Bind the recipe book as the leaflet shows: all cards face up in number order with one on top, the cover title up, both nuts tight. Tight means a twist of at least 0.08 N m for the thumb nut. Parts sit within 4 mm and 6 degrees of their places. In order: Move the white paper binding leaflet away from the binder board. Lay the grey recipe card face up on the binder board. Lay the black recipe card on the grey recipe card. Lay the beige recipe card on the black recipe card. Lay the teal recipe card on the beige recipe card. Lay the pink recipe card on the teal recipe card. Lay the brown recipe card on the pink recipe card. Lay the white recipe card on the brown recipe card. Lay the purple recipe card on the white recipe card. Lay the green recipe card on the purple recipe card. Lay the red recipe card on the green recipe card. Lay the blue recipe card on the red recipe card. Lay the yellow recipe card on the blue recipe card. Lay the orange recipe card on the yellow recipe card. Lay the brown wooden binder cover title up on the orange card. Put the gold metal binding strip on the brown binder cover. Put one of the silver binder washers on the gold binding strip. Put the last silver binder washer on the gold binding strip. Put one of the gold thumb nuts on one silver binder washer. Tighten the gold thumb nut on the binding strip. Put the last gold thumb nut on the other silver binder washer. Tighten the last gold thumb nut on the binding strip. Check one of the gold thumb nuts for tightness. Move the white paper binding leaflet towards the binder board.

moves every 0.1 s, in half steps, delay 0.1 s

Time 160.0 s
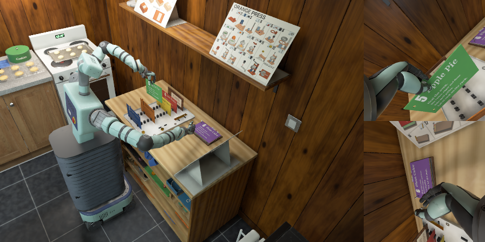C540 R528804605528482594540592505018t513524605i518555605m503554605e459765512 L456769673506600498423504436000t513465605i519455605m504456606e371715698

R408432561512454459500 L527486487454484494500
R408432561514454460500 L527492487451482495500
R408434561514454460500 L527492487451482495500
R418442555512460463500e502552530 L526492484452484493500t502484493
R431450548511466470500e508536533 L524492483454484494500
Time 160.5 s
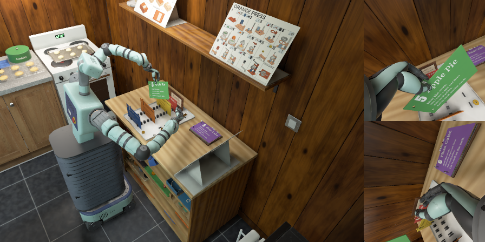C540 R502787622479471593562570536018t513524605i518555605m503554605e455782511 L464765668513590458434477429000t513465605i519455605m504456606e373720700

R449462534507474477500e510528530 L522494484458484494500
R465474520505484487500 L518496487464488495500
R481486511503492495500 L513496493473492495500
L505494494483494498500
R496496500 L499496497492496498500
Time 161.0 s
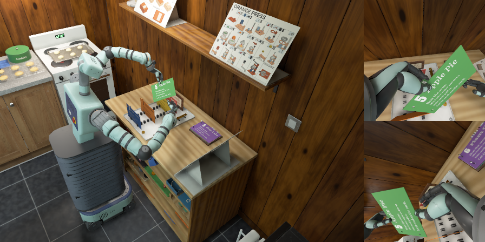C540 R490779630456472585564557552018t513524605i518555605m503554605e457787516 L471763664524569431441454434000t513465604i519455605m504456606e375727703

hold
hold
hold
hold
hold
R494494512502498501500
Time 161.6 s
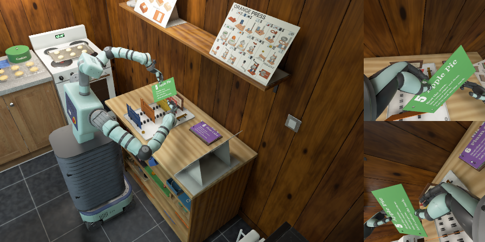C540 R489779630455472585564556552018t513524605i518555605m503554605e457787516 L471763663525566429442452434000t513465604i519455605m504456606e375727703

R489492526503494504500t500503500i500498500m500497500
R484490537503494504500t500505499m500499500
R481488537503496504500t500510498i500495499m500497499
R483488529t500502500i500499500m500499500 L497496501
R486490518t500501500i500498500m500497500
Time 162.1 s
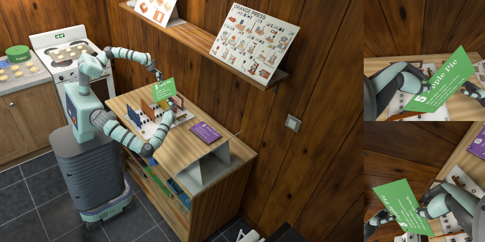C540 R486777637453469582560557556009t513530604i518552605m503552605e459788522 L471763663525566430442452434000t513465604i519455605m504456606e375727703

R492492507t500501501i500497501m500496501
Rt500503500i500496500m500495500
R497496501t500504500i500495500m500495500
Rt500504500i500494500m500494500
Rt499504500i500495500m500495500 Lt503484494m499508496
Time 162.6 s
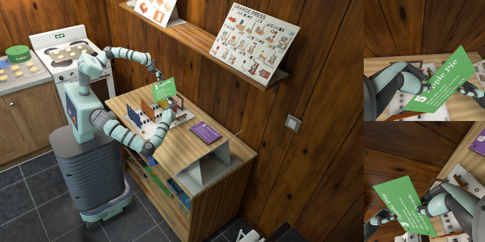C540 R486776639453469582560557556002t513533604i518547605m503547605e460787523 L471763663525566430442452434000t513465604i519455605m504456606e375727703

Rt500501500m500499500 Lt502488496i498507497m499506497
Rt500506497i500497498m500498498 Lt501496499i499502499m500502499
Rt501513494i499493496m500497497 Lt500500499i500499500m501499500
Rt502516493i499491495m500495497 Lt500501500i501499500m501498500
Lt500502500i501498500m500498500
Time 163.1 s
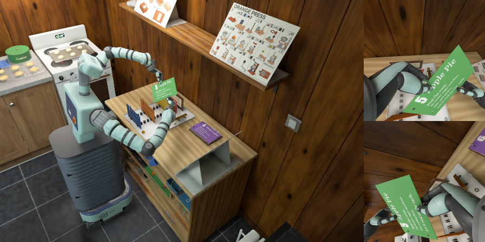C540 R485776639453469582560557556000t513535604i517545605m503545605e460787523 L471763663525566430442452434000t513466605i518454605m504455606e375727703

Lt500502500i501498500m501497500
Lt500506500i500494500m501493500
Lt500505500m500495500
Li499496500m499497499
Li499500500
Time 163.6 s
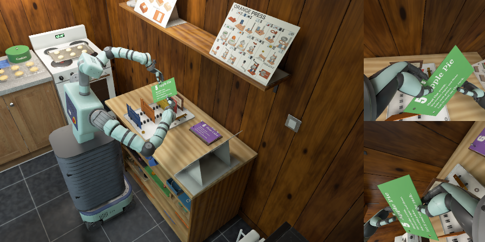C540 R486776639453469582560557556000t513535604i517545605m503544605e460787523 L471763663525566430442452434011t513472605i519448605m504449606e375727703

hold
R501500494 L495492506
R507502486499502502500 L492486516
R521510477497506505500 L492486529507502499500e495494502
R535518466496512512500 L495492545516506499500t500499500
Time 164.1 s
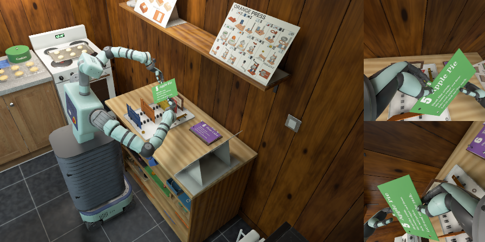C540 R487777637454469583560558555000t513535604i517545605m503544605e460788522 L471762666525567430442453434011t513473605i518449605m503449605e374727704

R555528454493522519500 L505508561528510498500
R572534447488530523500 L515528573540514496500
R583540443485534528500 L525548578552518495500
R587542444485538533500 L531566581561518495500
R592542444484540535500 L528574577561518495500
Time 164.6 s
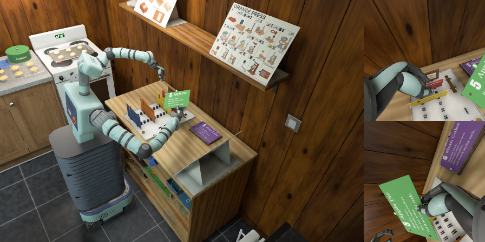C540 R507787624483471594556575534000t513535604i517545605m503544605e458782515 L475770685519587455432479430010t513472605i518449605m503449605e376729704

R592540444484540535500 L524576568554518496500
R589540444483540534500 L518582552543514495500
R591540445483540534500 L511586535530510495500e519542498
R587540448483540534500 L503582520515504497500e514538498
R579544455485536530500t500514494 L499574506
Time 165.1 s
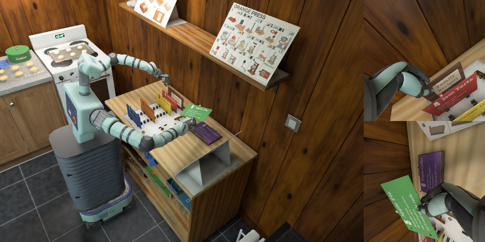C540 R535801609526486595535594504000t513535604i517545605m503544605e461768516 L481793701518598490423508437010t513472605i518449605m503449605e381739703

R562548471487530525500 L497554501503500499500
R545554487488524519500 L496534500
R523552503493514510500 L496514498
R504546513497506505500
R496534516
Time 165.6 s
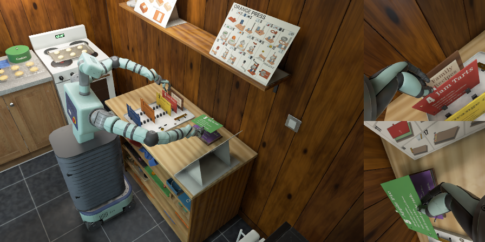C540 R549816604546501589517598490000t513535604i517545605m503544605e466768526 L481804701519598491423509437010t513472605i518449605m503449605e382746704

R494522512 L496496500
R495508506498502499500
hold
hold
hold
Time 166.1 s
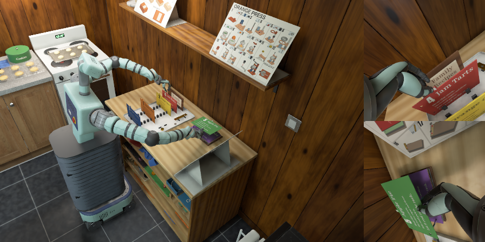C540 R549821606548502588516598489000t513535604i517545605m503544605e467771529 L481804702519598491423509437010t513472605i518449605m503449605e382746704

hold
R495502502499500502500 L495506497
R493508501 L493516496
R493514501498502504500 L492526498498502499500
R493518501498504504500 L492532498
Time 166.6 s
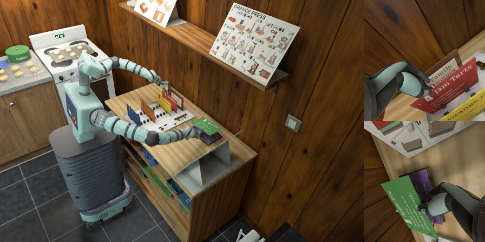C540 R548823606548503588515598488000t513535604i517545605m503544605e467771530 L481807701519598491423509437010t513472605i518449605m503449605e382747704

R493518501499502502500 L494526499
R496518500 L496518498
R496512500 L496508498
R496506500
hold
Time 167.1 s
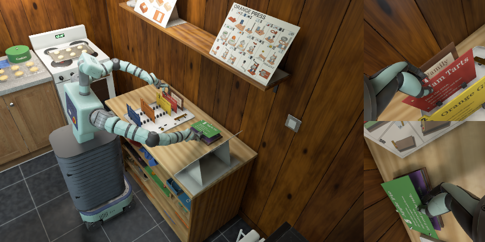C540 R548828606549504587513598488000t513535604i517545605m503544605e467774531 L480813701519598491422509438010t513472605i518449605m503449605e383751704

hold
hold
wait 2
R497502501501500498500
R497510501504500497500
R497512501505500496500
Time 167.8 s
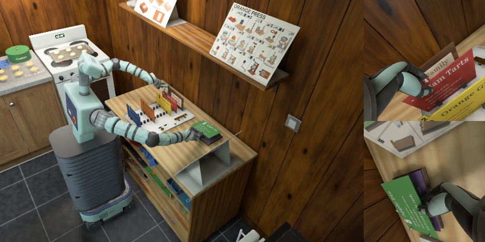C540 R548829606549504587514598488000t513535604i517545605m503544605e467775531 L480813701519598490422509438010t513472605i518449605m503449605e383751704

R497510501t500511496i500494498m501496498 Lt499496500i500503500m500503500
R496504500502500496500t500504499i500498500m500499500 Lt499494500i500505500m500505500
R496500500501500498500t500499500i500501500m500501500 Li500505500
Ri500501500m499503501 L497498501t500494500i500506500m500505500
Rt499499499i500502499m500504500 Li500506500m500501500
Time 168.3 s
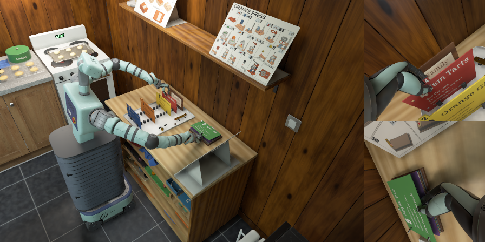C540 R548832605549501587516598490000t513534604i517546605m503543605e466779532 L480813701519598490422509438004t512468605i518452606m503452605e383751704

Rt499499500i500503500m499506501 Lt501495498i499503498m500501499
Rt499499500 Lt501489495i499506496m500503498
Rt500499500i500501500m499507502 Lt502483492i499510495m500505497
R496498498m499508502 L497496501t502484493
R490498488m499509503 L497490501m501506498
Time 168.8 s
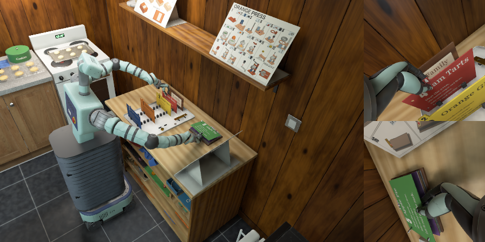C540 R548832605549501587516598490002t513531604i517549605m503543603e466779532 L480813701519598490422509438000t512464604i518454605m503454605e383751704

R483496480m499510503 L497480501t502486494
R485490481m500502501 L496462498
R487484482t500498500i500502500m500501499 L496444500
R485466481t500495500i500505500m501502499e498468481 L496424500e496460494
R482444482501498498500t500494500 L496404500
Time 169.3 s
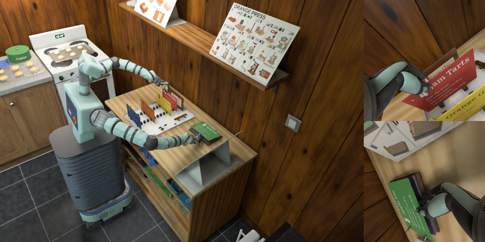C540 R546831601549501587516598490007t513531604i517549605m502551606e465777526 L481806701519598491422509438000t513464604i519455605m504454605e382747705

R473424491501494494500i500504500m501503500 L495388502
R461414502504488488500 L496384500499500502500
R445412519507478481500 L494392495493498501500
R432416537509468473500i501501501 L490406484487494498500
R420426551511460465500t500499501 L486430470479492498500
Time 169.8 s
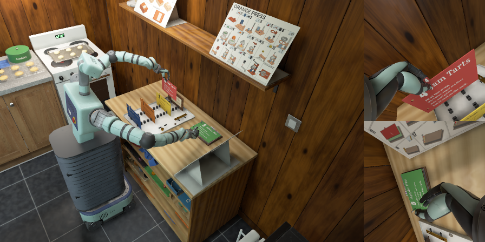C540 R537812600541494591525597495017t513525604i517554605m503555605e461763516 L480778700519598488423507437000t513464604i519455605m504454605e379734703

R411432560514456460500 L482454460468490497500
R407436563516456459500 L478476451460486495500e486486506
R407434563516456459500 L475490444453484496500
R406434562516454459500 L472496441450484497500
R408436561516454459500 L472498441451482495500
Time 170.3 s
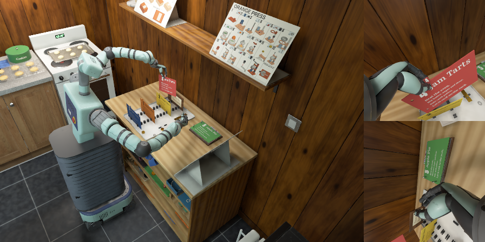C540 R513793616498476597554581521018t513524605i518555606m503555605e456774510 L476766687525589461430488429000t513464604i519455605m504454605e375728704

R419442553515460463500 L473498439451482495500
R432450546512466468500 L473500439451484495500
R449462534509476478500 L476500445457486496500
R467474521506484488500 L479498453463488497500
R481486511504492493500 L482498464471492499500
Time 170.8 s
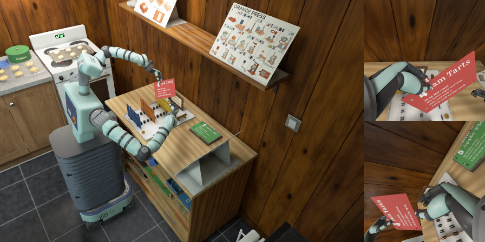C540 R492780628459472587564559549018t513524605i518555606m503555605e456788516 L470766670537563432441460430000t513464604i519455605m504454605e369728709

L489498478480496499500
L494498490
L495498497
Lm500506496
hold
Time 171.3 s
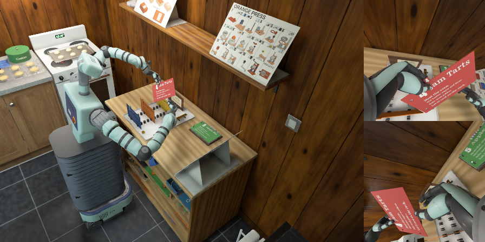C540 R489779630455472585564556552018t513524605i518555606m503555605e456789517 L468766664541552425443450435000t513464604i519455605m504454605e367729710

hold
R490496511504502502500
R482494522505504503500t500503500i500497500m500498501
R476492530507504504500t500505499i499497499m501500500
R476490535507504504500t500510497i499493498m500498499
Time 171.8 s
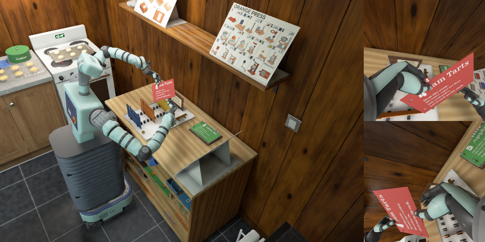C540 R488778632457470585564556553018t513524605i518554606m503555605e456789518 L468766664541552425443450435000t513464604i519455605m504454604e367729710

R480490530t500502499i500498499m500499499
R486492518t500501500i500499500m500497500
R492494507t500500501i500498501m500497501
Ri500498501m500496501
Rt500503500i500496500m500496500
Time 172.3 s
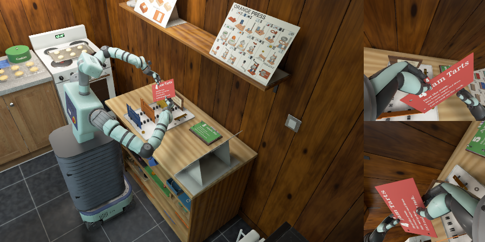C540 R484777638459466585564555553009t513530604i518550605m503552605e459788521 L468766664541552425443450435000t513464604i519455605m504454604e367729710

R497496501t500503500i500495500m500495500
Rt500503500i500495500m500495500
Rt500503500i500495500m500495500
Ri500498500m500495500
Rt500505498i500496498m500499499
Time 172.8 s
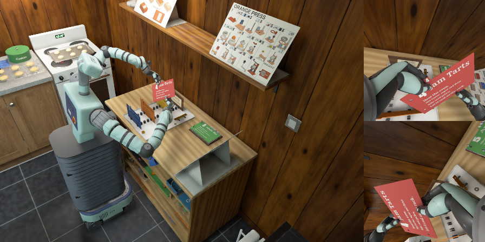C540 R484777638459466585564555553000t513532604i518545606m503545606e459788521 L468766664541552425443450435000t513464604i519455605m504454605e367729710

Rt501511496i499492497m500498498
Rt502516493i499490495m500497497 Lt502489496i498508496m500504498
Lt501496499i499503499m500502500
Ri499489495m501495497 Lt500501500i500499500m500499500
Rm501495498 Lt500501500i501499500m500499500
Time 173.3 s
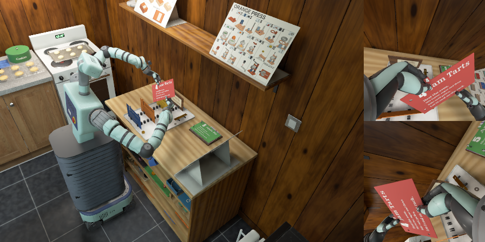C540 R484777638459466585564555553000t513534604i517544605m503544605e459788521 L468766664541552425443450435000t513465604i518454605m504454605e367729710

Rt501514495 Lt500502500i501498500m500498500
Lt500502500i501498500m500497500
Lt500504500i500496500m500496500
Lt500504500m500497500
Lt500504500m500499500
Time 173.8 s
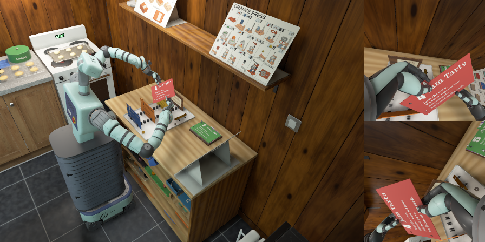C540 R484777638459466585564555553000t513534604i516544605m504544605e459788521 L468766664541552425443450435004t512468604i519451605m504451605e367729710

Lt500503500i499499500
L497496501m499500500
R501498494500502500500 L495492506
R507502486 L489488512
R520510474497506505500 L478486516506500501500
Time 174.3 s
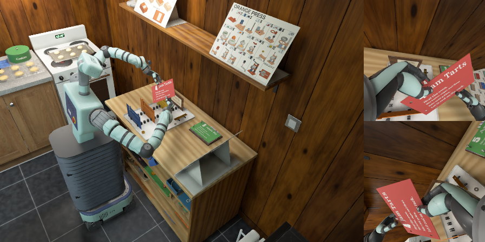C540 R485777638459466585564555553000t513534604i516544605m504544605e459787521 L468765665541552425443450435010t512472604i518449605m504449605e367729710

R536520465494512512500 L469488516512504504500
R555526454493520519500 L460492504521508506500
R571534449489526526500 L449502490532512512500
R584540446486532531500 L442512473544516516500e496456478
R592542444484536535500 L437522461551518519500
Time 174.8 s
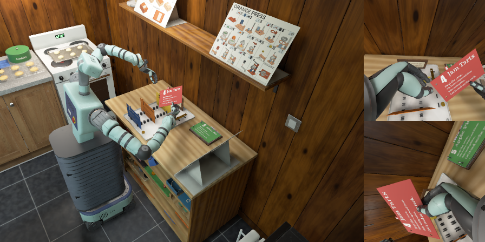C540 R498784628476468592562567540000t513534604i516544605m504544605e456784514 L459764667534565432442458430010t512472604i518449605m503449605e362725711

R594542444484536537500 L436526454554520521500
R594540444484536537500 L435528451557522520500
R594540444484538537500 L433530450559522521500
R594538444482538536500 L433532450559520521500
R592538448482536536500e527454543 L433532450557520520500
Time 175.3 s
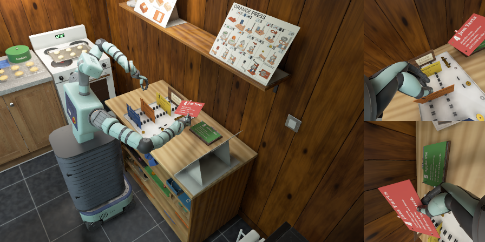C540 R526797613518480596543590511000t513534604i516544605m504544605e460768514 L441773656510595471433484427010t512472604i518449605m503449605e365710699

R584542455484534532500e528472550 L433534450554520521500
R566548471486528527500e525498551 L440540456549518518500
R546552490490522520500e522516549 L449550463544516516500
R524552506492514512500 L461560476532510512500
R506546514495506506500 L472568484521506508500
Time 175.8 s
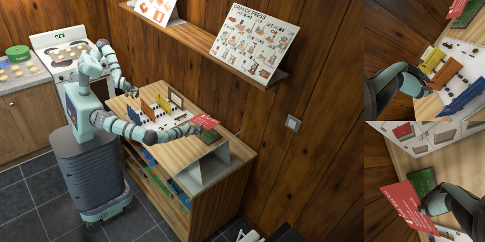C540 R547812603546501589517598491000t513534604i516543605m504544605e466764525 L425785645492598519422506438010t512472604i518449605m503449605e375701674

R496536516 L484568492509504505500
R494522512 L493562496
R494508508t502515493m500496498 L496546500
L496528500
L496512498
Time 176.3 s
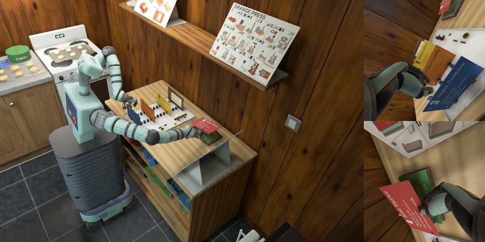C540 R548821605548504588514598488000t513534604i516543605m504544605e467769530 L421802643489595529420508441010t512472604i518449605m503449605e386708663

hold
L497498501
R497496501
hold
hold
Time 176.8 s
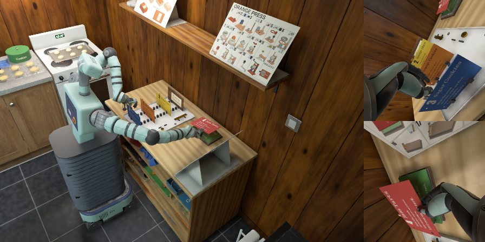C540 R548821606548504588514598488000t513534604i516543605m504544605e467769530 L421804643489595528420508441010t512472604i518449605m503449605e387709663

hold
R498500499503502504500 L497506501
R499506497504502506500 L496516503
R502512496504502509500 L496526503
R503516495503502511500 L497532501503500499500
R499518497503500508500 L497528501
